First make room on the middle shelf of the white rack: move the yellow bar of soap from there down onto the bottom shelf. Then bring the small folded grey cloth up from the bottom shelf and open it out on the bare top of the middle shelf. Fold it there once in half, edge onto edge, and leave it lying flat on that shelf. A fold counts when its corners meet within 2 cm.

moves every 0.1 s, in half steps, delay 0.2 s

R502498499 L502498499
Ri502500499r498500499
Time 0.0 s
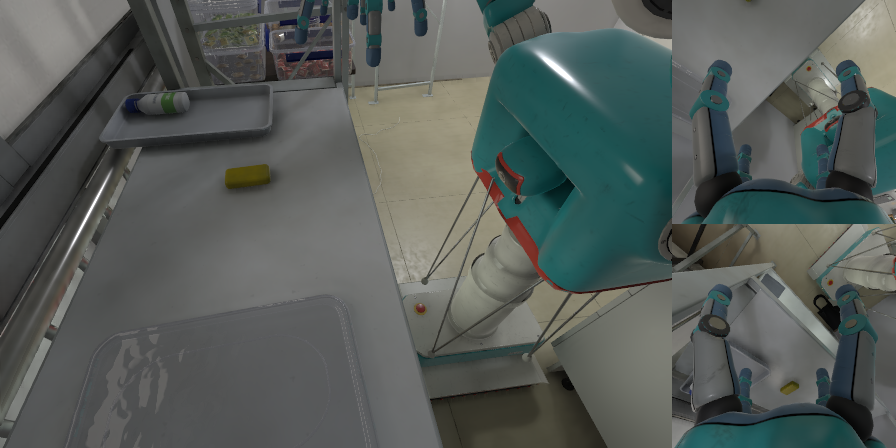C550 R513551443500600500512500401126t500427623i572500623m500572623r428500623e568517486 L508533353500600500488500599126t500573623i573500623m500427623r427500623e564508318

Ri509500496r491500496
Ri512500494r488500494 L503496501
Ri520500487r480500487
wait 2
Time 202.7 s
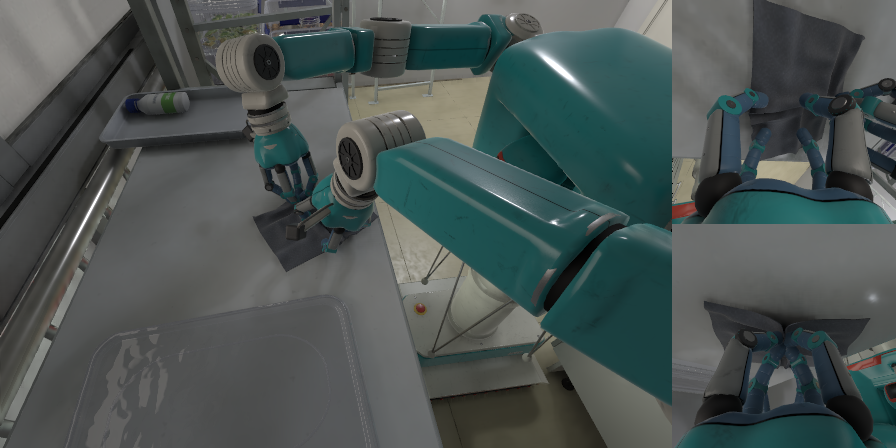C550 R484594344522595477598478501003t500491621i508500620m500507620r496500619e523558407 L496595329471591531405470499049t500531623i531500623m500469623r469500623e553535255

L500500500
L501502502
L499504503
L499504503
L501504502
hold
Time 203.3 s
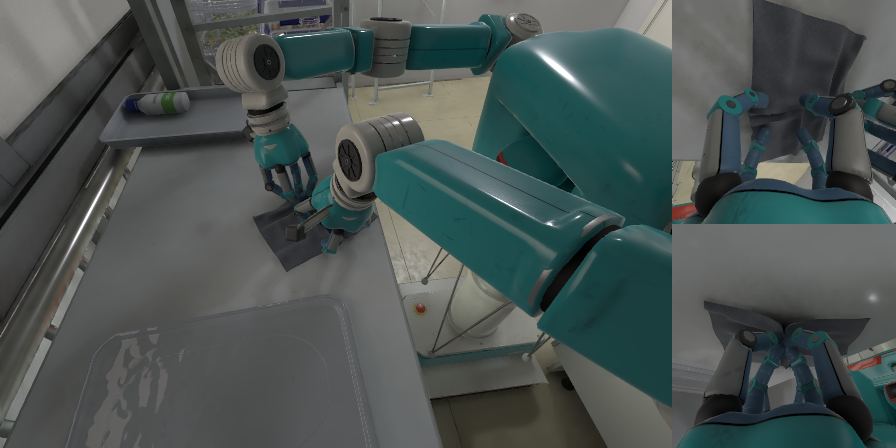C550 R484594344522595477598478501003t500491621i508500620m500507620r496500619e523558407 L495596330471591531405470499049t500531623i531500623m500469623r469500623e553535256

hold
L501504502i502500501
hold
Li502500501
L502504499t500495499i495500500m500506499r506500499
L504506499t500490497i488500497m500513496r513500496
Lt500486495i482500493m500519493r520500493
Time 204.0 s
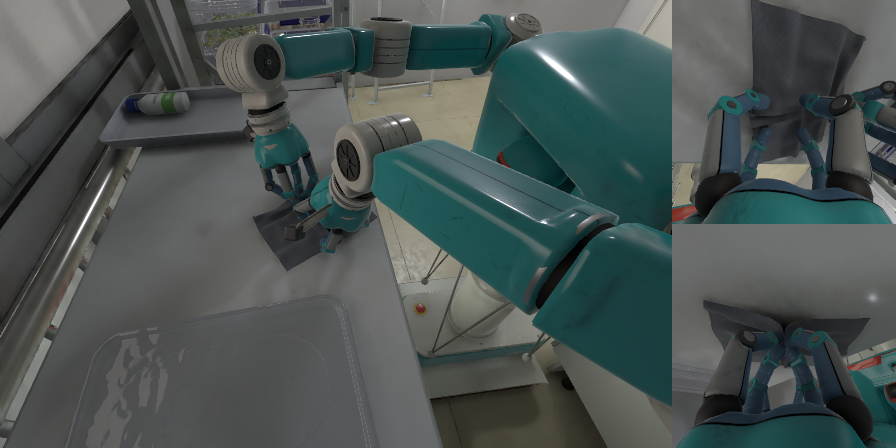C550 R484594344522595477598478501003t500491621i508500620m500507620r496500619e523558407 L495596330471591531405470499048t500531623i529500622m500470623r469500623e553536256

L504502499t500489496i486500494
L504498499t500503503i507500504m500494504r495500504
L504500499t500504503i505500504m500494504r494500504
L504502499t500505503i509500505m500491505r491500505
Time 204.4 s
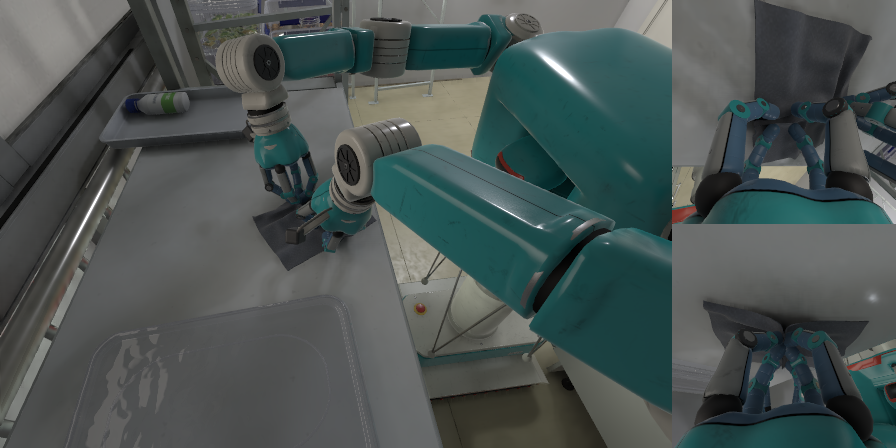C550 R484594344522595477598478501003t500491621i508500620m500507620r496500619e523558407 L496597329471591531405470499019t500518620i514500618m500485618r486500618e553536255

L504504499t500499500i500500501m500501501r502500500
Lt500493498i493500498m500508498r511500496
L504506499t500492497i491500497m500510497r513500495
L504504499t500489495i486500494m500514493r516500492
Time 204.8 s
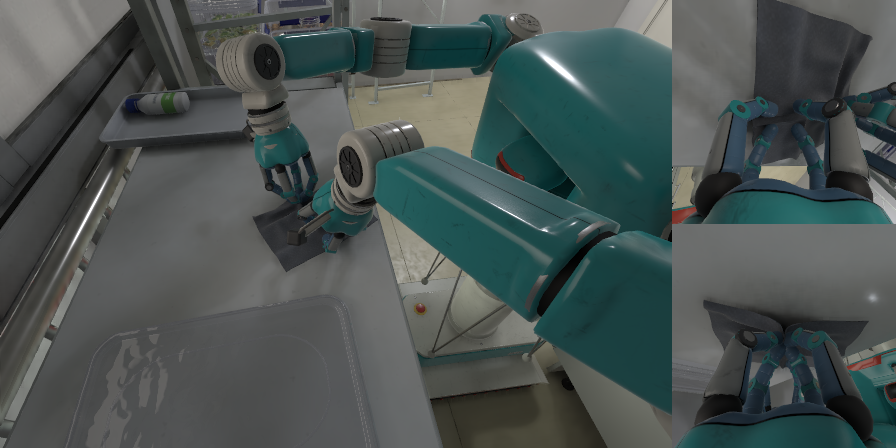C550 R484594344521595477598478501003t500491621i508500620m500507620r496500619e523558407 L496597329471590531405470499026t500522622i517500620m500482621r480500622e553536255

L504500499t500493497i491500496m500509496r510500495
L503498497t500505504i509500505m500491505r492500506
L504502499t500507504i504500503m500496503r492500505
L504502499t500499500i495500498m500505498r502500500
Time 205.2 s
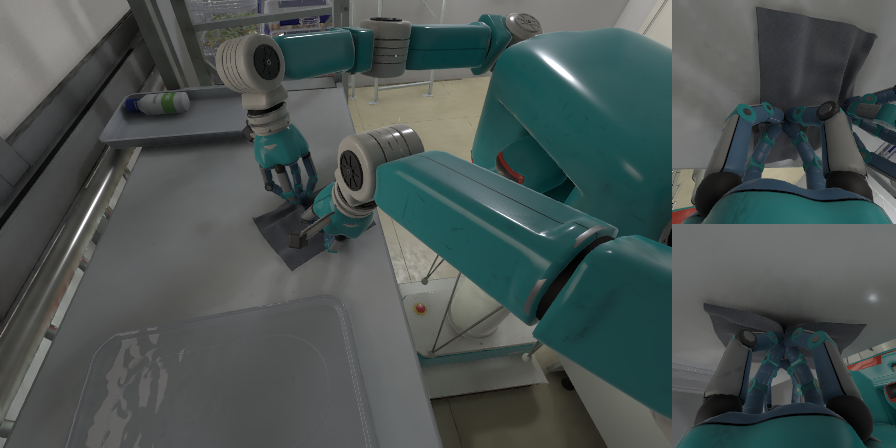C550 R484594344522595477598478501003t500491621i508500620m500507620r496500619e523558407 L496598329471591531405470499007t500511618i510500618m500490618r495500616e553536255

L503504497t500498502i502500504m500498504r499500503
L503504497t500499502
L505506496t500499502i502500503m500498503r499500503
Li503500501r500500501
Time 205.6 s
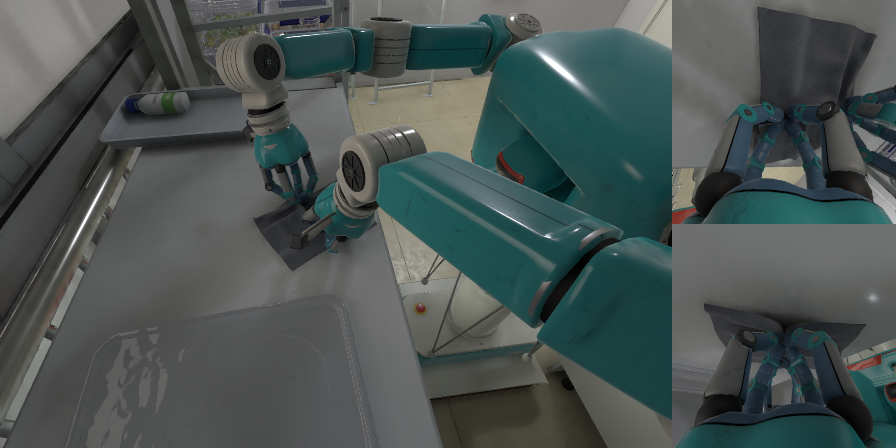C550 R484594344522595477598478501003t500491621i508500620m500507620r496500619e523558407 L496598329471590531405470499011t500514622i510500620m500490620r490500621e554536254

L505508496t500494497i495500498m500505498r509500496
Lt500489494i488500494m500512493r515500491
L503508497t500486491i481500489m500519488r521500486
Lt500490494i482500489m500518489r516500489
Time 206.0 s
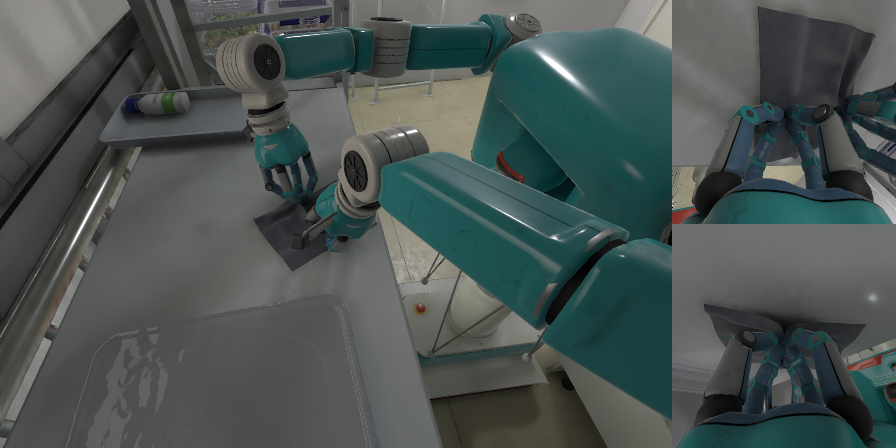C550 R484594344522595477598478501003t500491621i508500620m500507620r496500619e523558407 L497598328471590532405470499004t500509620i509500621m500491621r494500621e554536254

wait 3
L501506497
hold
L502506499
hold
hold
R500494500 L502502499
R500490500500502500500 L502496499
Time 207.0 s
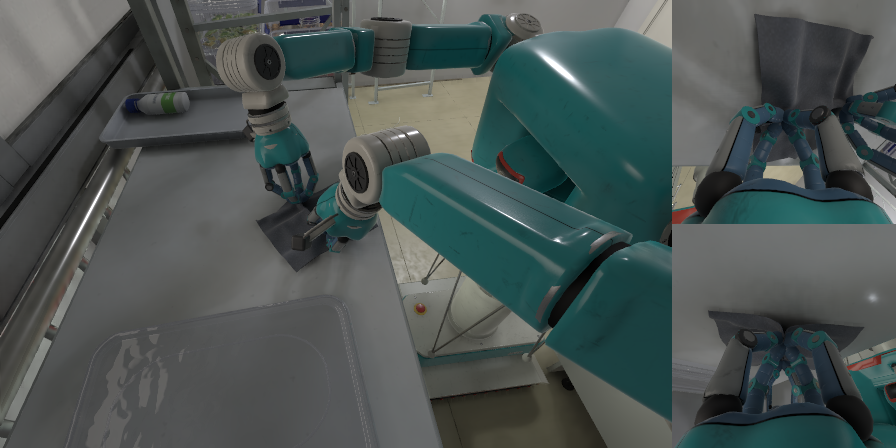C550 R484594344522595477598478501003t500491621i508500620m500507620r496500619e523558407 L497598328471590531405470499002t500507619i508500620m500491620r496500619e554536254

R502486499 L502490499499502498500
R503482501500502500500 L502484499
R503480503500504500500 L503478501500502500500
R503480503 L503474501498502501500m500517489
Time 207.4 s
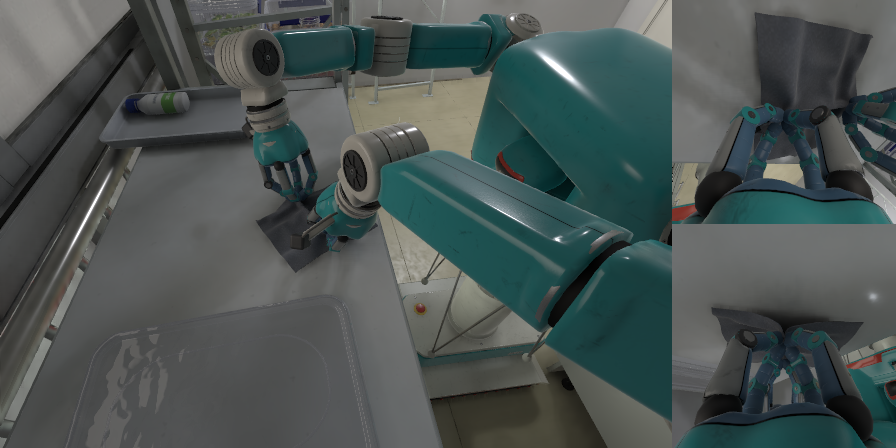C550 R484591344521595477598478500003t500491621i508500620m500507620r496500619e523557406 L497596328472591531404471500001t500507620i508500621m500492620r496500619e554536254

R503476501497504499500 L503472501498504501500
R503474501497504499500 L503470501
R501472502499504498500 L504466501499504498500
R503470501500504500500 L504464501
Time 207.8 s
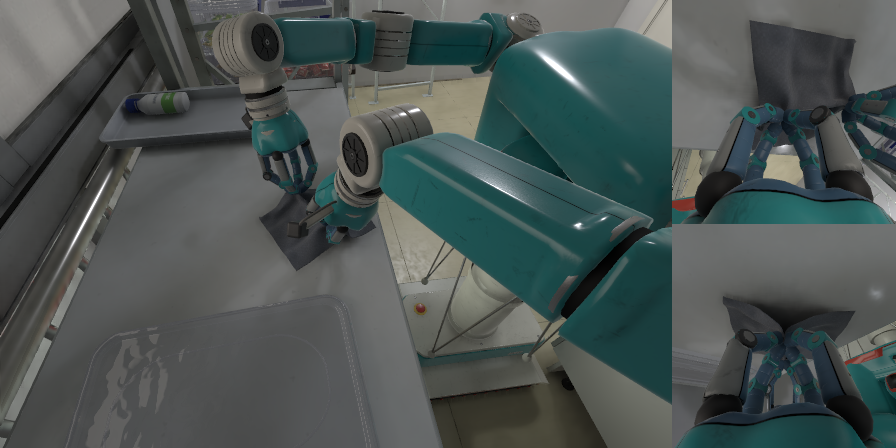C550 R484587345521595475597477497003t500491621i508500620m500507620r496500619e523554407 L497591328473591531404471502001t500507620i508500621m500492620r496500619e555534254

R504468501500504500500 L503464501500502500500
R503470503 L503464501500502500500
R503470501 L503464501
R503470501 L504464501
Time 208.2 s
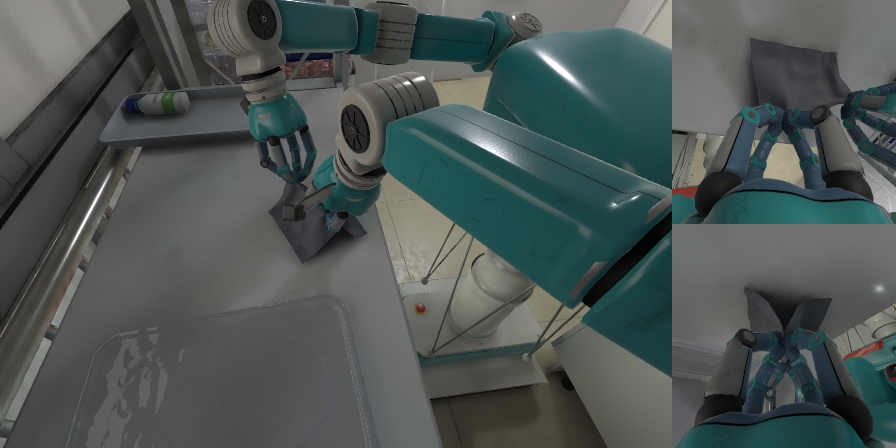C550 R484580345521594475597477495003t500491621i508500620m500507620r496500619e525551405 L498583328474591532404471504001t500507620i508500621m500492620r496500619e556532254

R503470503 L504464501
R503472501 L503468501
R503476501 L503472501
R503478501 L503476501t500503504i505500503m500495503r493500504
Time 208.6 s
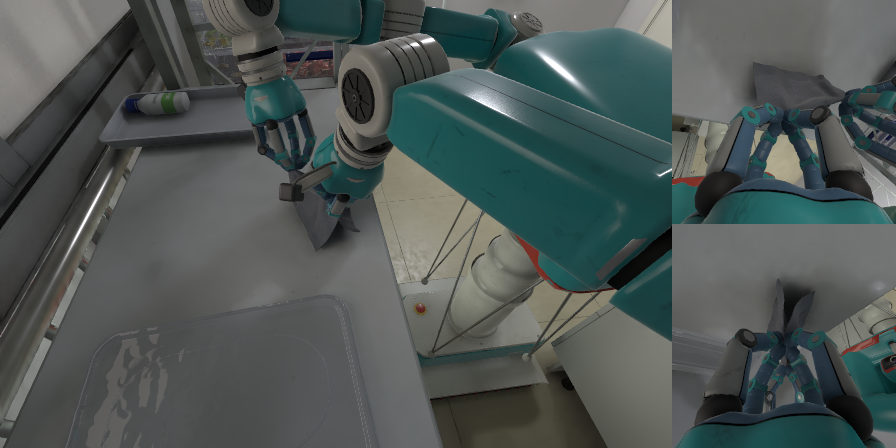C550 R484575346521594475597477495003t500491621i508500620m500507620r496500619e527547402 L498577328474591532404472504002t500507620i508500621m500492620r496500619e557530255

L503484501t500502504
Lt500502501i502500501m500498501r496500502
R502498499 Lt500494496i490500495m500510495r509500495
Lt500498500i496500500m500504500r501500501
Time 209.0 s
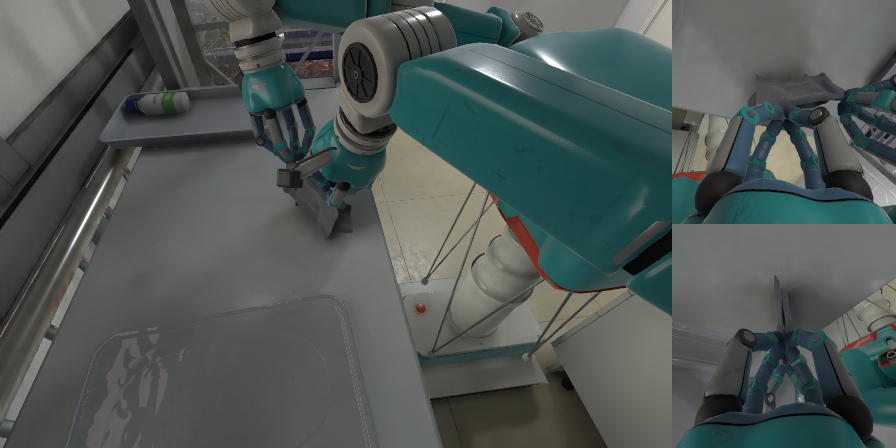C550 R484573346521594475597477495003t500491621i508500620m500507620r496500619e529545400 L498574328474591532404471504008t500510623i512500623m500488623r491500622e557529255

Lt500495498i494500497m500506497r505500497
Lt500492496i491500494m500509494r510500494
Lt500497498i498500498m500502498r503500498
Lt500497499
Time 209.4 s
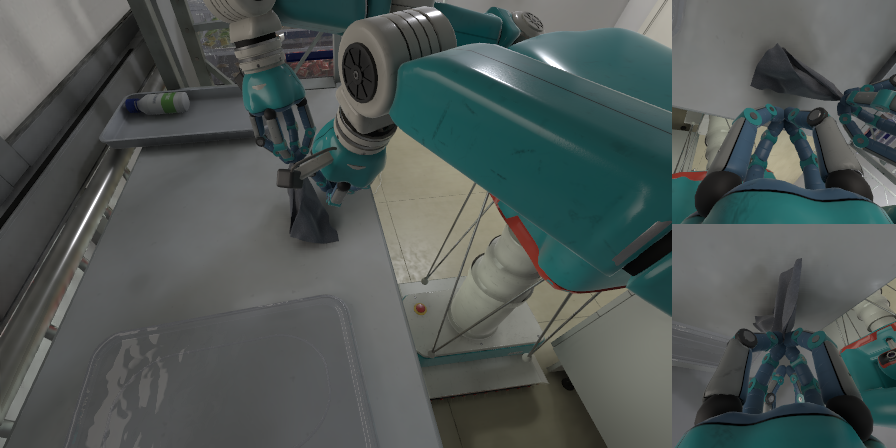C550 R484573346521594475597477495003t500491621i508500620m500507620r496500619e529545400 L498574328474591532404472504001t500507622i507500621m500492621r494500621e557529255

Li499500500m500502500
Lt500497499r503500499
hold
hold
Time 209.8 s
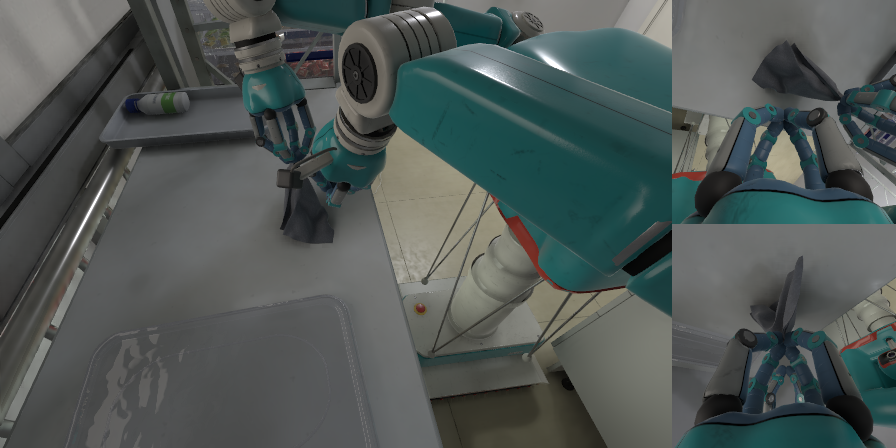C550 R484573346521594475597477495003t500491621i508500620m500507620r496500619e529545400 L498574328474591532404472504002t500507623i508500622m500491622r493500622e557529255

Lt500501500i502500501m500499501r499500501
Lt500497499i497500499m500503499r503500499
Lm500504498
Lr504500498
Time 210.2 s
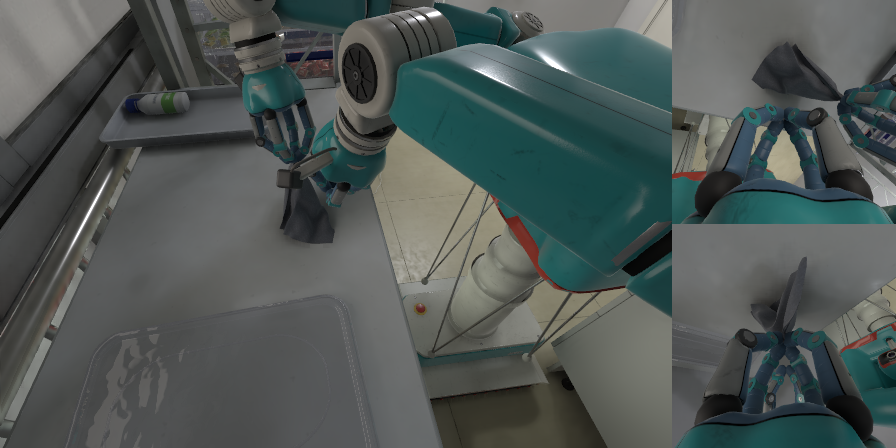C550 R484573346521594475597477495003t500491621i508500620m500507620r496500619e529545400 L498574328474591532404472504004t500508623i509500622m500491623r492500623e557529255

Lt500501500i500500501m500500501r499500501
Lm500500501
hold
Lt500499500
hold
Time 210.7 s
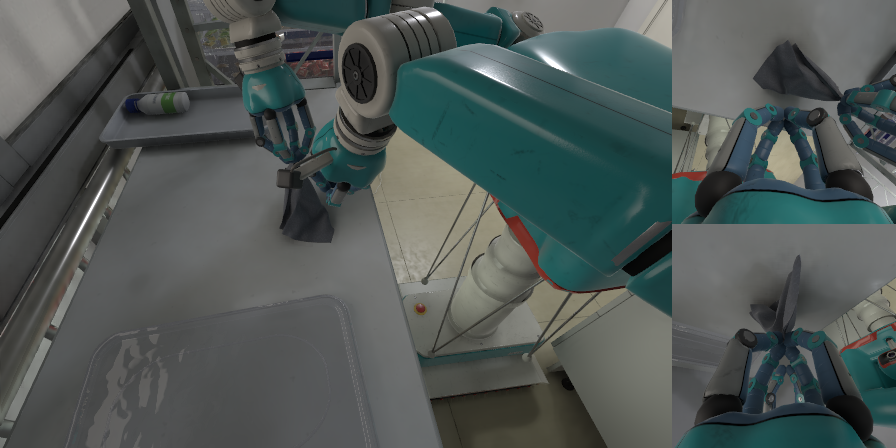C550 R484573346521594475597477495003t500491621i508500620m500507620r496500619e529545400 L498574328474591532404472504005t500509623i509500623m500491624r491500623e557529255

hold
hold
hold
hold
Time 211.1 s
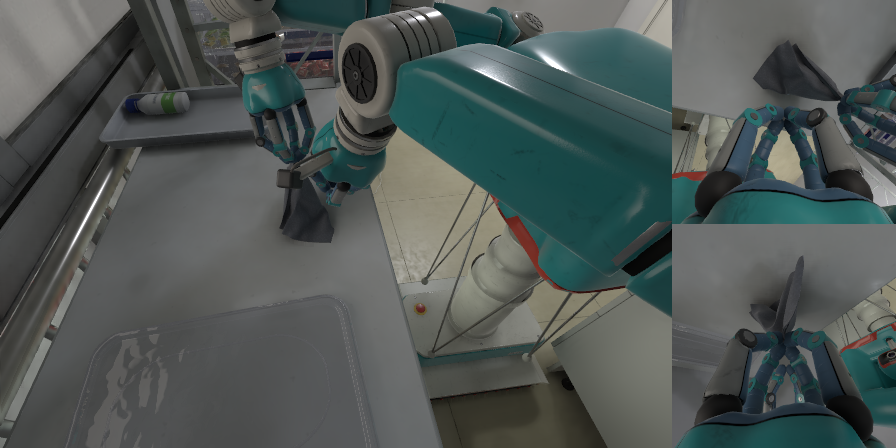C550 R484573346521594475597477495003t500491621i508500620m500507620r496500619e529545400 L498574328474591532404472504004t500509624i509500623m500491624r491500624e557529255

hold
hold
hold
hold
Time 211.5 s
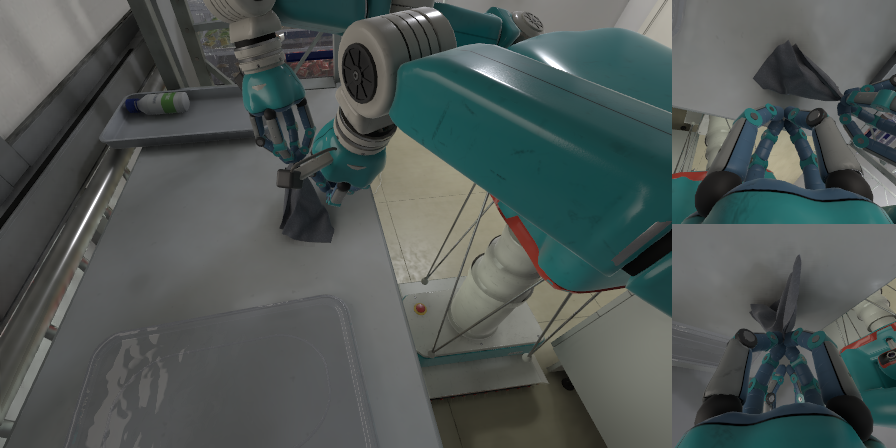C550 R484573346521594475597477495003t500491621i508500620m500507620r496500619e529545400 L498574328474591532404472504004t500509624i509500623m500491624r491500624e557529255

hold
hold
hold
hold
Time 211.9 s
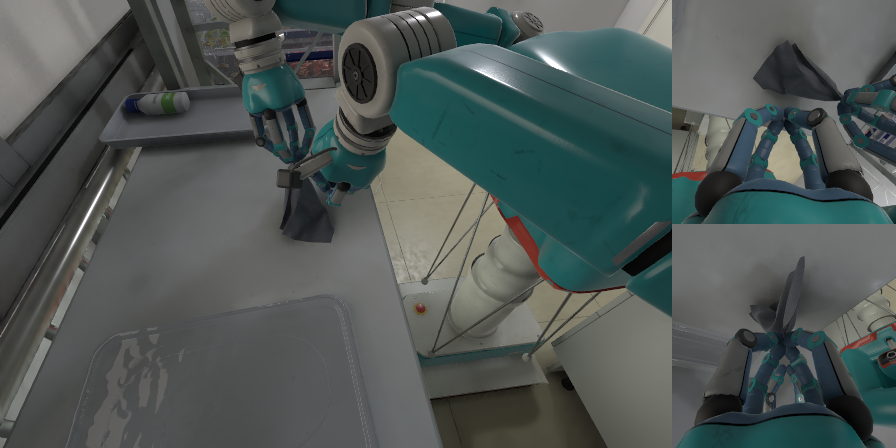C550 R484573346521594475597477495003t500491621i508500620m500507620r496500619e529545400 L498574328474591532404472504004t500509624i509500623m500491624r491500624e557529255

hold
hold
hold
hold
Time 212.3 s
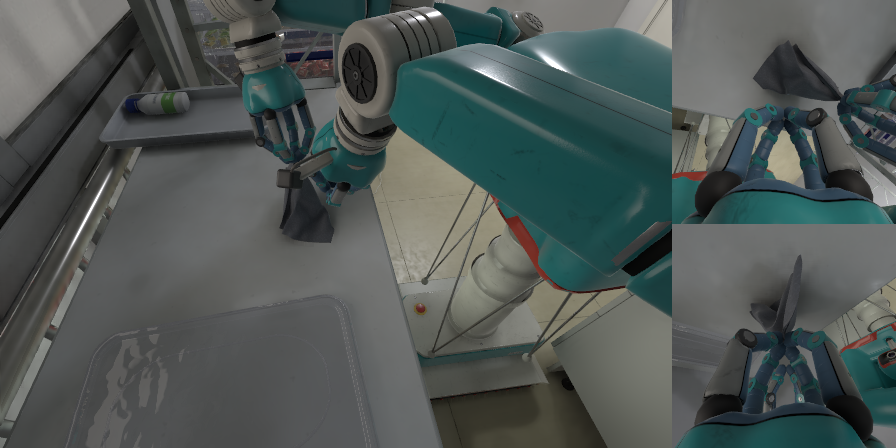C550 R484573346521594475597477495003t500491621i508500620m500507620r496500619e529545400 L498574328474591532404472504004t500509624i509500623m500491624r491500624e557529255

hold
hold
R504484505500502500500 Lt500501500i501500500m500499500r499500500
R505472509 Lt500509500i509500500m500491500r491500500
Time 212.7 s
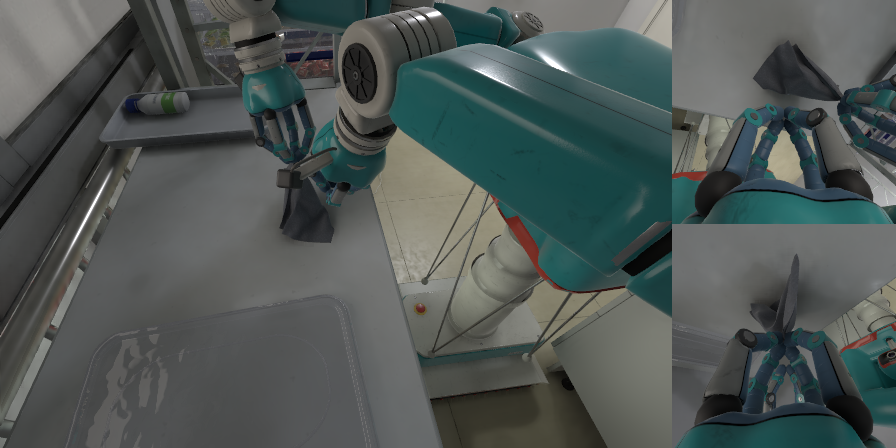C550 R484573346521594475597477495003t500491621i508500620m500507620r496500619e529545400 L498574328474591532404472504004t500509624i509500623m500491624r491500624e557529255

R507468508500504500500 Lt500516499i517500500m500483500r482500500
R507470508 Lt500522500i524500500m500476500r476500500
R506468511501504502500 Lt500520500i521500500m500479500r479500500
R506470513500504500500
